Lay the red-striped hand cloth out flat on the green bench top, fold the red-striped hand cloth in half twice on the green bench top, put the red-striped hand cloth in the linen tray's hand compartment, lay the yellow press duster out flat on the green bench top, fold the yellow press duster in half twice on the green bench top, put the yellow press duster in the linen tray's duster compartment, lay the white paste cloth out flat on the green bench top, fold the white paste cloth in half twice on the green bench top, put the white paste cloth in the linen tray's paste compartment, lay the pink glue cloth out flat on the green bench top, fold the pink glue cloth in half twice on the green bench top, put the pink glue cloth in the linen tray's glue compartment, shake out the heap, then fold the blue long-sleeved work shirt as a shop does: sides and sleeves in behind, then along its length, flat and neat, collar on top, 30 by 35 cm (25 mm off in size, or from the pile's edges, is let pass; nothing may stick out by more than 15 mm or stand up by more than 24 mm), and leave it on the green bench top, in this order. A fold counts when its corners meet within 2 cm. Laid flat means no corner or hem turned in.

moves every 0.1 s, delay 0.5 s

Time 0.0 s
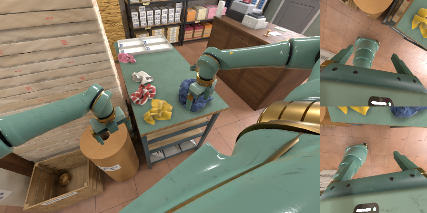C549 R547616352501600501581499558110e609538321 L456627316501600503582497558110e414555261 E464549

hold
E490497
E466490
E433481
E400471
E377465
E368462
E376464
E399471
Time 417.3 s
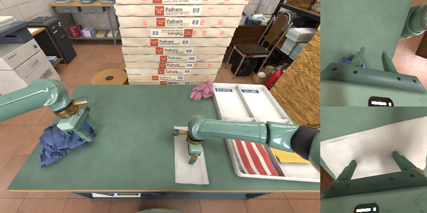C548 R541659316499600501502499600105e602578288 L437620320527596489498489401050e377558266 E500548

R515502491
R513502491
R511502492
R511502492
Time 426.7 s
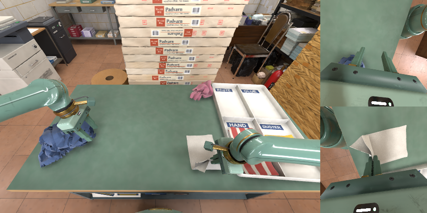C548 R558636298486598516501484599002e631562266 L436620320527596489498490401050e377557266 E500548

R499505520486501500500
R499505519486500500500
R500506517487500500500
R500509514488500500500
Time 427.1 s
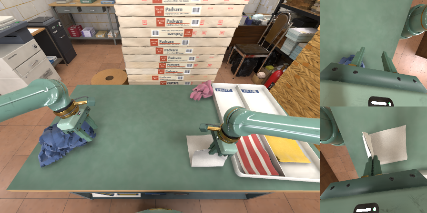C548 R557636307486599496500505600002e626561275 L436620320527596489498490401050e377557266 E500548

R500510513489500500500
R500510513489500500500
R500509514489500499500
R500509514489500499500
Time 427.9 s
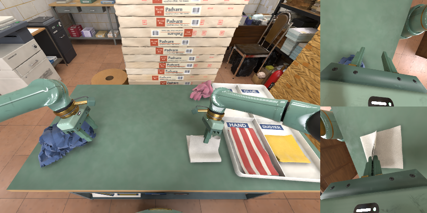C548 R557643322485590458501542591002e607565291 L436620320527596489498490401050e377557266 E500548

R500507505496500500500 L500500500
R500502502
hold
hold
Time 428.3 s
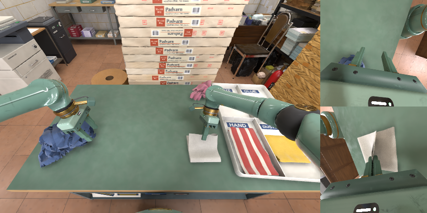C548 R556647327485583446501555584002e593570297 L436620320527596489498490401050e377557266 E500548

hold
hold
R500500501501500500514
R500500503502500500518
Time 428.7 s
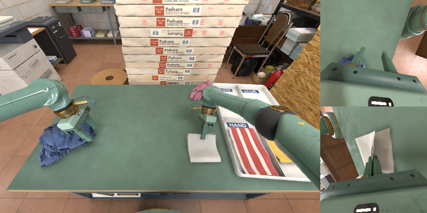C548 R556649329485580442500559581002e582573299 L437620320527596489498489401050e377558266 E500548

R500500504502500500500
R500499504502500500517
R500498506503500500500
R501498508504500500517
R501498509504500500500
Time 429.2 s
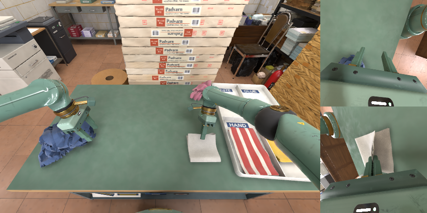C548 R556649329485580442501559581010e582573299 L437620320527596489498489401050e377558266 E500548

R501496509504500500500
R500490508505500500500
R499484507506500500504
R499482508507500500500
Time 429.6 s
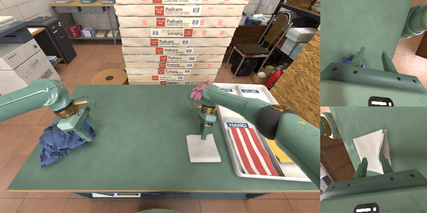C548 R556649332486583446501555583051e582572300 L437620320527596489498489401050e377558266 E500548

R499482507507500500500e520484500
R499486501509500499500
R499489494511500498500
R499491491512499498500
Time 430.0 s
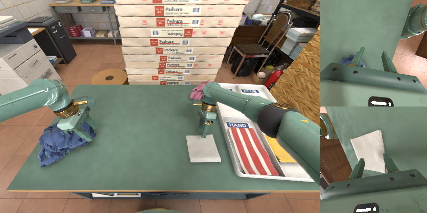C548 R557647335486585450500550586054e584571300 L437620320527596489498489401050e377558266 E500548

R498491490512499498497
R498490491512499498500
R499490492512499498500
R499494494
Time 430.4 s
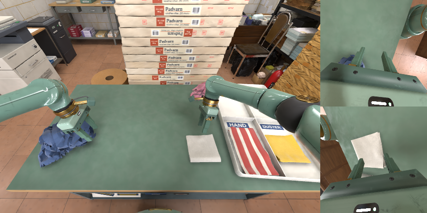C548 R556640337487591460501540592058e593564299 L437619320527596489498489401050e377557266 E500548

R500498497502500500500
hold
R500500500
hold
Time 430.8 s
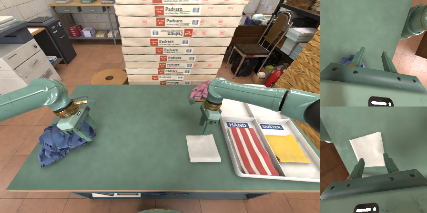C548 R555636333491598480501520598055e608559293 L437619320527596489498489401050e377557266 E500548

hold
hold
hold
R501510494503500498496
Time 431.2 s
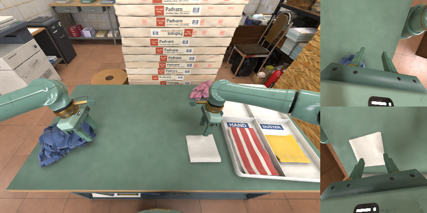C548 R555635332491598484501516599055e609558293 L437619320527596489498489401050e377557266 E500548

R502520488507500497493
R503524486508500496500
R503523487508500496497
R503523486508499496500
R503522487507499497500
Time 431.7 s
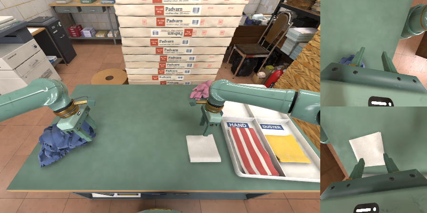C548 R555635332491598485501516599054e609558293 L437619320527596489498489401050e377557266 E500548

R502517492505500498500
R501513497
R500511500
R500511500
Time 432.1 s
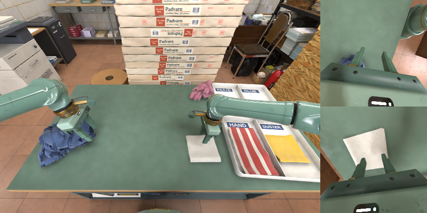C548 R556645326497600496501504600045e611562290 L437619320527596489498489401050e377557266 E500548

R500510500
R499509500
R500510499
R501509500
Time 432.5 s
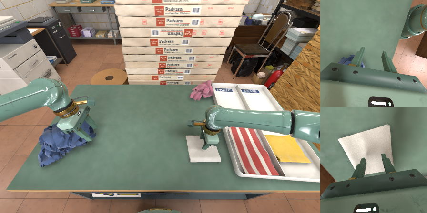C548 R557653324500600502501498600045e612566288 L437619320527596489498489401050e377557266 E500548

R500505500
hold
hold
R500504498
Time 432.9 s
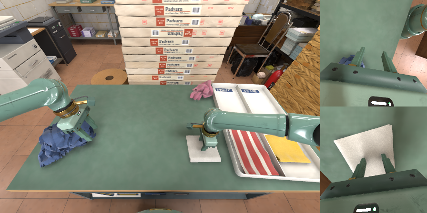C548 R557657324500600501501499600045e610569288 L437619320527596489498490401050e377557266 E500548

R500504495
R500504493
R500504491
R501503486e503498498
R501503482
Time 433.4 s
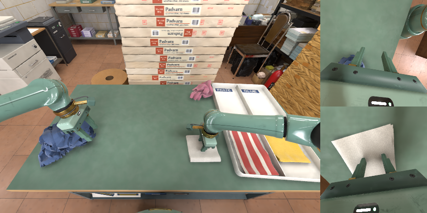C548 R557658324500600502501498600045e610570288 L437619320527596489498490401050e377557267 E500548

R502503481
R502503481
R502503481
R501503481
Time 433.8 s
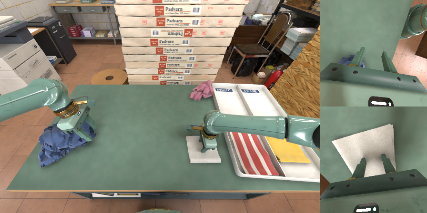C548 R557658322500600502501498600045e611570287 L437619320527596489498489401050e377557266 E500548

R501503481499500500500
R501503480
R501503480
R501502480
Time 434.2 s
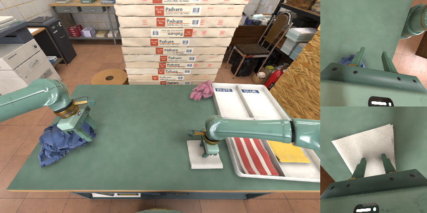C548 R557659316500600502501498600045e613569285 L437620320527596489498489401050e377558267 E500548

R501503480
R501503480
R502503481
R502502481
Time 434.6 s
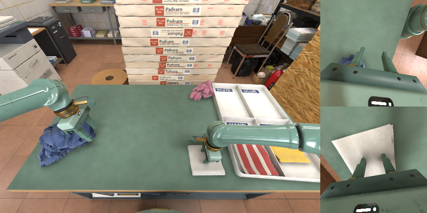C548 R557659309500600502501498600045e616569282 L437620320527596489498489401050e377558267 E500548

R501502481
R501503481
R501503485
R501503489
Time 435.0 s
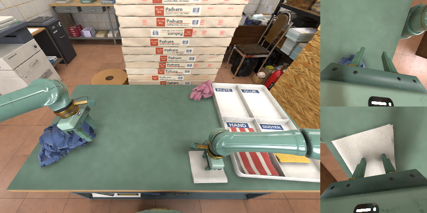C548 R557659301500600502501498600045e618570280 L437620320527596489498489401050e377558266 E500548

R501503491
R501502491
R501502490
R501503491
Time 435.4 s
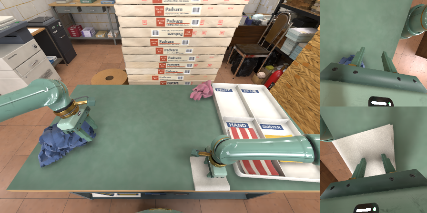C548 R558659294500600502501498600045e620571277 L437620320527596489498489401050e377558266 E500548

hold
hold
hold
R501494497502500500505
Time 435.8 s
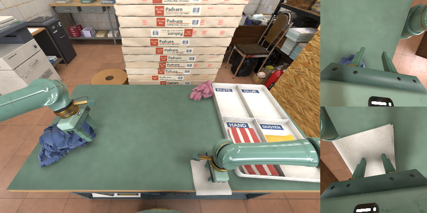C548 R558659291500600502501498600045e621571276 L437620320527596489498489401050e377557266 E500548

R501485497504500501500
R500480499505500501500
R499480500506500501500
R499486496510499502500
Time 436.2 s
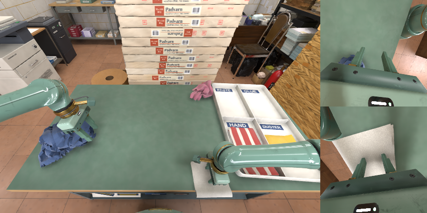C548 R558659289500600502501498600045e622571275 L437620320527596489498489401050e377558266 E500548

R500492492513499502500
R500494489514499502500
R500494489515500502500
R500494489515500502500
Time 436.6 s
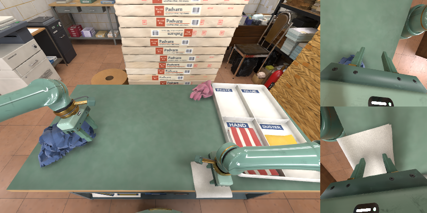C548 R558654288499600507501493600050e624569273 L437619320527596489498489401050e377558267 E500548

R500494488515499503500
R500494488515499503500
R501495487515499502507e504507484
R500502484516499502500
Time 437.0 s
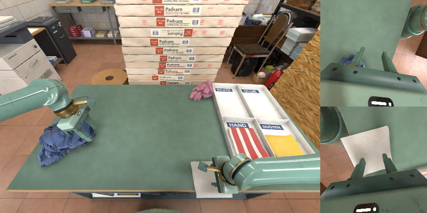C548 R558649286496597524500476597050e628569267 L437619320527596489498489401050e377557267 E500548

R498511479517498503507
R498516475518498503500
R498515476517498503500
R498509485511498502500
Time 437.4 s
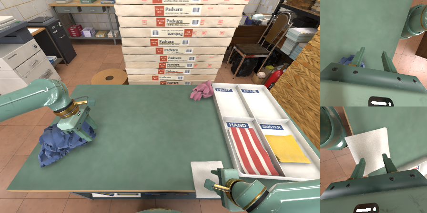C548 R558647281492589544501456590050e631572259 L437620320527596489498489401050e377557266 E500548

hold
R500500500
hold
hold
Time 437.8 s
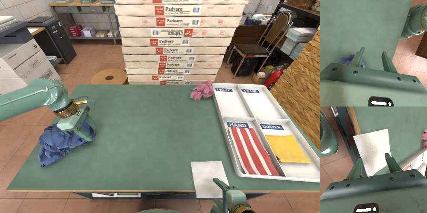C548 R557651271487574566501433574064e629581249 L437619320527596489498490401050e377557266 E500548

R501505502
R501509504500500500505
R501512505
R501512504
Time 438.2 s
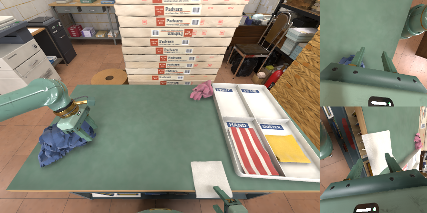C548 R557653268485569571501428570064e628583248 L437619320527596489498489401050e377557266 E500548

R501509506500500500497
R501506508e497500508
R500505510
R500504511
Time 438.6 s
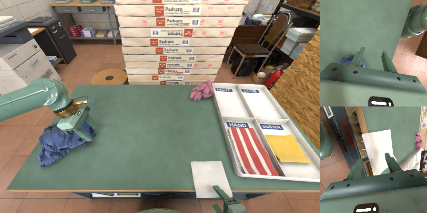C548 R557655269485569571501428570064e628583248 L437619320527596489498490401050e377557266 E500548

R500502511
R500499512500500500488
R500497506
R501496500500500500490
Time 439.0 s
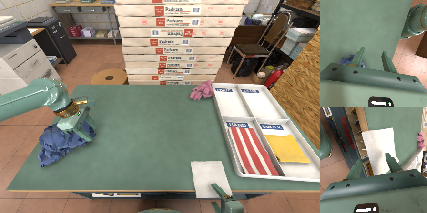C548 R558659272486569571501428570066e627584250 L437619320527596489498490401050e377557267 E500548

R501496496
R500496495500500500490
R500497496
R500497497500500500491
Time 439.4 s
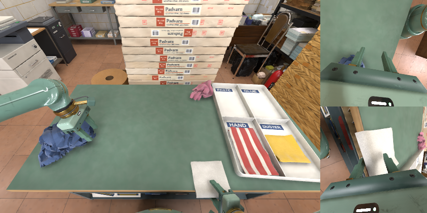C548 R558660277485569571501428570054e626584253 L437619320527596489498489401050e377557267 E500548

R500497498
R500497498500500500491
hold
R500500498500500500492
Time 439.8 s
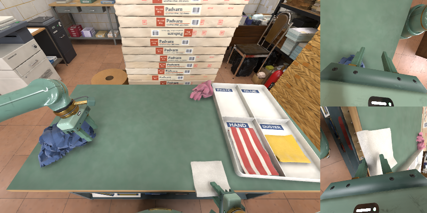C548 R558658276485569571501428570034e627583252 L437619320527596489498490401050e377557267 E500548

R500500498
R500500498500500500495
R500500499500500500495
R500500499
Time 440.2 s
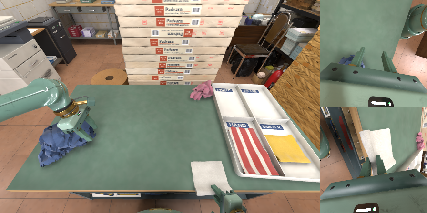C548 R558657275486569571501428570016e627582251 L437619320527596489498489401050e377557266 E500548

hold
hold
hold
R501491506494500500500
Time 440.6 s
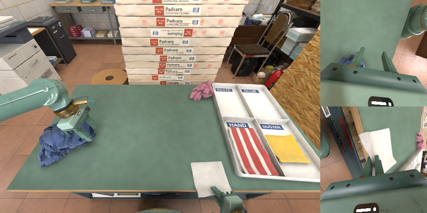C548 R558657274486569571501429570008e627583251 L437619320527596489498489401050e377557266 E500548

R501481512488500500500
R500475514485500500500
R499475513485500500500e509473514
R499476515486500500500
R499479518488500500500
R500481521489500500500
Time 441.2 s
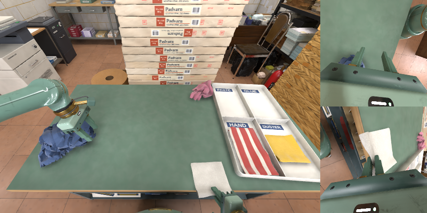C548 R558655276486573567501433574008e630578253 L437619320527596489498490401050e377557267 E500548

R501481521489500500500
R501481521488500500500
R501481521488500500500
R500481520489500500500
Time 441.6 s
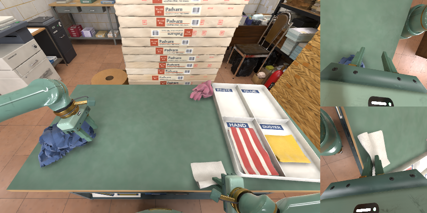C548 R558646281486584552501448585008e632570257 L437620320527596489498490401050e377557267 E500548

R501480520489500500500 L501499501500500500495
R503479523492500500500 L505499508503500499500
R504480527495500500500 L510499516506500498495
R505481529497500500500 L512500520508500498500
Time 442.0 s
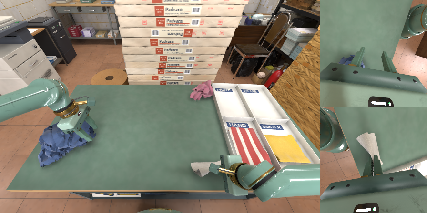C548 R558636292486593535501465594004e633559264 L437620320527596489498489401050e377558267 E500548

R506481529497500500500 L512500521508500498495
R506481529497501500500 L512499520508500498500
R505481529497501500500 L512499520508500499495
R505481528497500499500 L511499520508500499500
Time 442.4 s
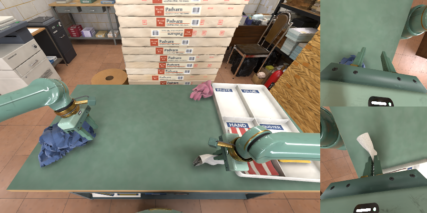C548 R559629300485596523500477597004e633553267 L437619321527596491498491400045e377558267 E500548

R507482528 L512500520508500498496
R510489530500500500500e495492508 L512501521507500498500
R513496533502501500500 L514501521506500499496
R514499535504501500500 L515501521506500499500
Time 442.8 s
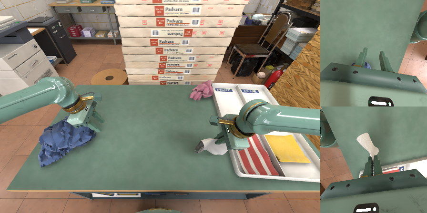C548 R561621312485597519501481598004e631548271 L443619330530595501498502400035e380560270 E500548

R514500535505501500500 L515501521506500499496
R515499535505501500500 L514502520506500499500
R516499535504501500500 L514502520507500499496
R515499535504501500500 L515502520507500499500
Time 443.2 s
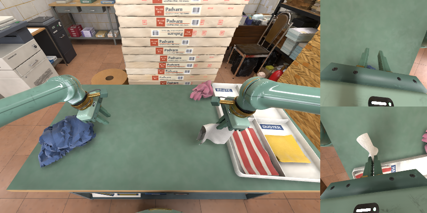C548 R564614325486598516501484599004e629545275 L447619339532594511498513401026e384563274 E500548

R514498535505502499500 L514501521506500499496
R513498535505502499500 L514501520506500499500
R513498532504501500500 L513501519506500499500
R508499520 L508501511
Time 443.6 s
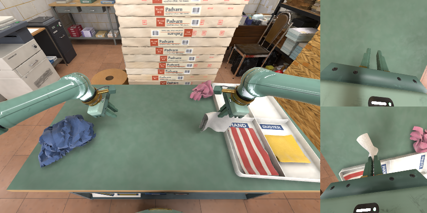C548 R570614340486597521502479598004e627545278 L454620348533592519498521402018e389566279 E500548

L503500504
hold
R500499499
hold
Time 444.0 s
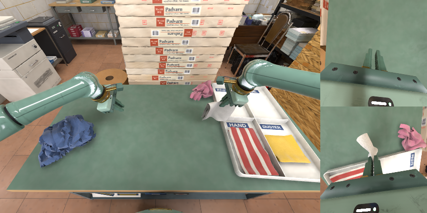C548 R576613355487595527504474596004e623547282 L460621357535590527498529404010e394569283 E500548

hold
R500499499
Re501498500 L500499499e497499501
hold
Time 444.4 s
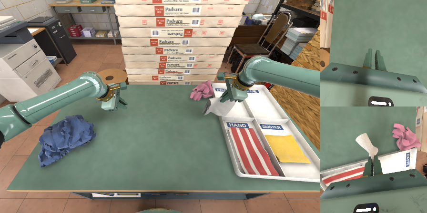C548 R578613360486595528504472596004e621547284 L462621360535589530498532405010e397570285 E500548

R500499500e502503500 Le497504501
Re502506500 Le497506502
Re503507500 L500499499e496507502
R500498500e503506500 Le497506502
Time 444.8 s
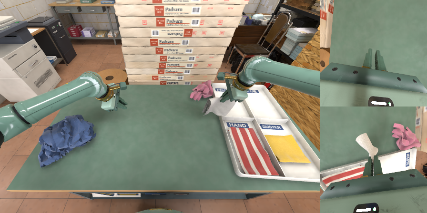C548 R578613360486595529504472596004e621547284 L462621360535589530498532405010e397570285 E500548

Re503508500 Le497508503
Re504509500 Le496509503
R500499499e504510500 Le496509504
Re504511501 L500499500e496510504
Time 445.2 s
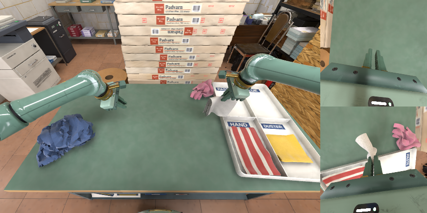C548 R578610359487595529504472596004e622545284 L462618359535589530498532405010e396568285 E500548

Re503512501 Le496511505
Re503512501 Le496511505
Re503511501 Le496510505
Re503511502 Le496510505
